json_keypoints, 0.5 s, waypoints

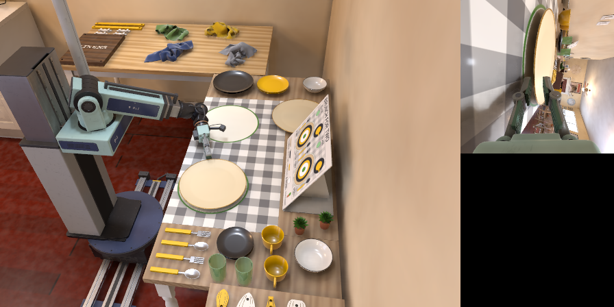R 534 -18 31, 34 -88 -33, 12 -31 94, 20. Camera 855 -1214 1181, -13 72 -68, 99 14 -4
{"arm": {"points": [493.7, 87.4, 70.8, 531.8, -12.4, 12.6, 536.5, -24.6, 50.3]}}

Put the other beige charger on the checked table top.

{"arm": {"points": [523.4, 194.6, 112.0, 600.1, 123.3, 50.1, 611.1, 114.1, 87.3]}}
